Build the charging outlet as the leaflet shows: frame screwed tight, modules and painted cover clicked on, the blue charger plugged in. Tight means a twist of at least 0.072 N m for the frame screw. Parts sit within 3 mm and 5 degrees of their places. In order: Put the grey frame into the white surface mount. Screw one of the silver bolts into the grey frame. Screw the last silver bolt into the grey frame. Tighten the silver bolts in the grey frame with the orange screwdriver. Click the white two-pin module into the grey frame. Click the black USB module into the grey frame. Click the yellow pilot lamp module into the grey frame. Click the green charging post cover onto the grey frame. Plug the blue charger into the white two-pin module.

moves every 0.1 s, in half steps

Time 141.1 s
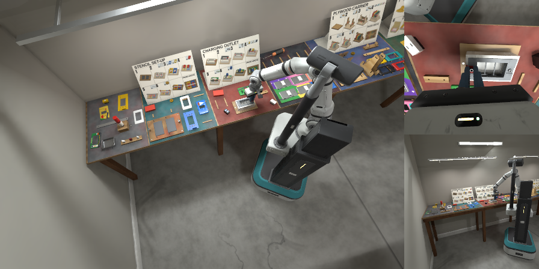C564 R558798455500600500404500473008e618680415

R500500500501620502500
R500500500500622500500
R500500500500622500500
R500500500501622502500
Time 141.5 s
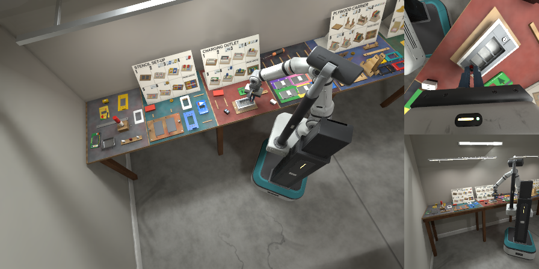C564 R558798455500600500416500554008e618680415

R500500500501620502500
R500500500501622502500
R500500500500622500500
R500500500500622500500
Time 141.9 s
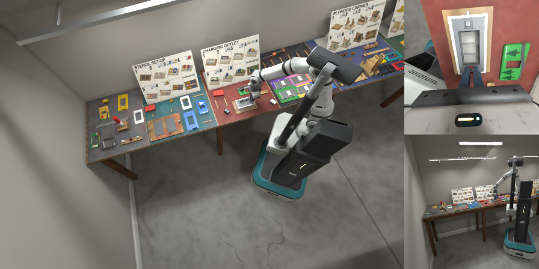C564 R558798455500600500483500599008e618680415

R500500500500622500500
R498500501501622502500
R498500501501622502500
R498500501501622502500
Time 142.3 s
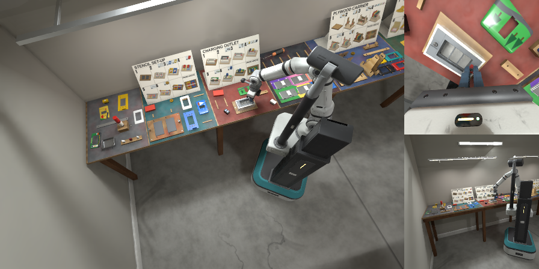C564 R558798455500600500562500578008e618680415

R498500501501622502500
R498500501501622502500
R498500501501620502500
R498500501500620500500
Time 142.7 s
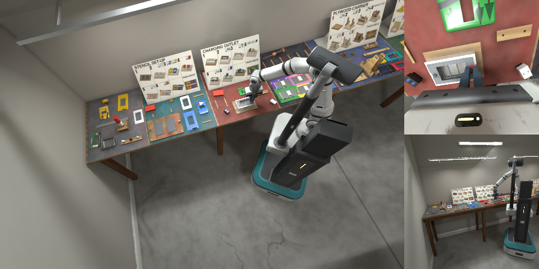C564 R558798455500600500600500506007e618680415

R498500501500620500500
R501500502501622502500
R501500502501622502500
R501500502501620502500
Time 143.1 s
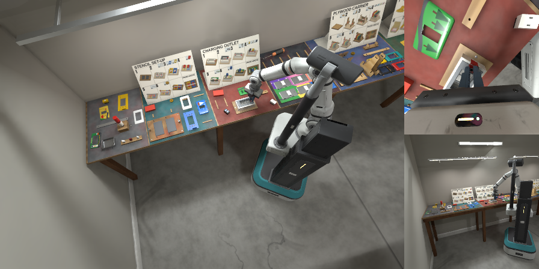C564 R558798455500600500571500430007e618680415

R501500502500620500500
R501500502501620502500
R500500500501622502500
R500500500500614500515
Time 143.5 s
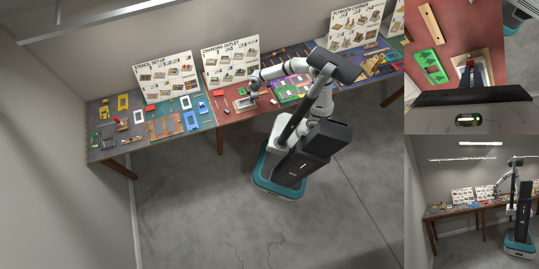C564 R558798455500600500496500400007e618680415

R500500500500574500506
R500500500500530500500
hold
R500500500500500500500
